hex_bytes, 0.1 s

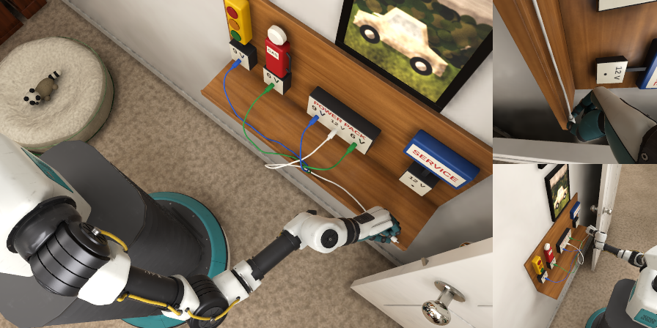R 284 1087 166, 63 68 -37, 64 -21 74, 1, tips 15 35 124, 16 58 126, 7 44 69, -10 41 62, -21 40 56. Base. Camera 1105, -7 95 32, 100 7 0

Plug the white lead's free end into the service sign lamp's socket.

7C080A7BB7DB7EB7A4FFF7FA7D180B7FF82480A8008027EC8018007EC7FD8017EE800800800
